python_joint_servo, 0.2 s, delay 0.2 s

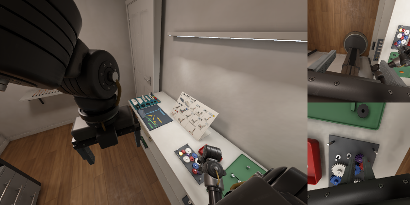R joints -7 -4 37 117 3 -109 109, 289 -439 54, 0 0 -100, -51 86 0, 20. L joints 141 4 -93 119 -60 43 -144, 316 -1 537, 0 0 -100, 0 -100 0, 110. Torso joints 935. Base. Head -23 34. Camera 132 -34 799, 76 -32 -57, -39 -92 0
right.servo_j([-0.117, -0.072, 0.653, 2.038, 0.053, -1.900, 1.902])
right.gripper.move(0.020)
left.servo_j([2.465, 0.063, -1.628, 2.079, -1.041, 0.757, -2.506])
left.gripper.move(0.110)
torso.move(0.935)
base.move(0.000, 0.000, 0.000)
head.move(-0.399, 0.601)

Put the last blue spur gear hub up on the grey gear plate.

right.servo_j([-0.079, -0.047, 0.844, 2.023, 0.088, -1.934, 1.591])
right.gripper.move(0.026)
left.servo_j([2.465, 0.062, -1.628, 2.078, -1.041, 0.757, -2.506])
